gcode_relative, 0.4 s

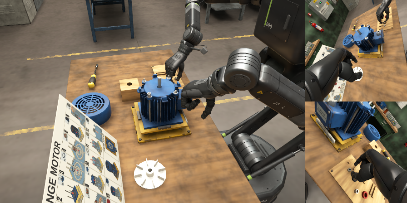R 432 -143 63, 0 0 -100, 93 38 0, 12, tips 15 28 125, 15 65 126, 6 44 74, -10 40 66, -21 40 59. L 495 283 243, 0 0 -100, -57 82 0, 22, tips 15 -21 124, 15 -72 125, 6 -44 74, -10 -40 66, -21 -39 59. Base. Camera 720 756 702, -15 -76 -64, -98 20 -1

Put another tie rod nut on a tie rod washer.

T1 G91 G1 X-0.2 Y-0.1 Z-29.4 A0.0 B0.0 C-0.5 S12.0
T2 G91 G1 X0.0 Y0.0 Z0.0 A0.0 B0.0 C0.0 S21.9
